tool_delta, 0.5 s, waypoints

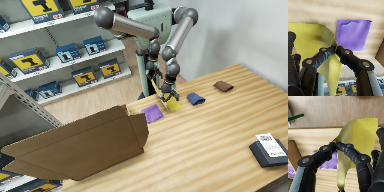R -20 638 744, -15 99 -5, 92 16 35, 0, tips 0 -6 145, 23 78 145, 0 6 148, -23 78 145. L 62 656 534, -16 99 -5, -92 -17 -35, 0, tips 0 7 146, 23 -77 145, 0 -5 148, -23 -77 145. Base. Camera 805, -9 74 66, 99 12 0

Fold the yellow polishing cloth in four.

R499478530505500500500t500512495i500500500m500481490r500501500 L499522531496501500501t500487494i500500500m500520490r500500500 B500500500
